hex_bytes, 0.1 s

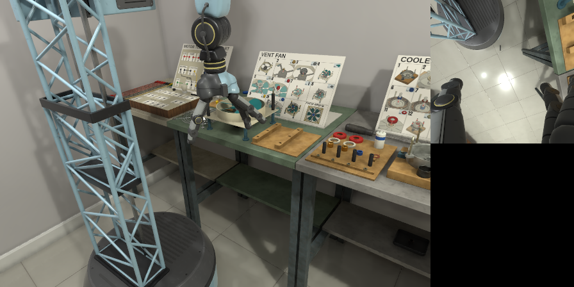R -11 355 799, 2 100 1, 94 -2 35, 152, tips 0 -93 176, 30 125 157, 0 90 178, -30 124 157. Camera 1322, -4 45 89, 100 8 0

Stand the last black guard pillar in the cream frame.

7FD8187FD7FE7F47E5000800800800800800800800800800800800800
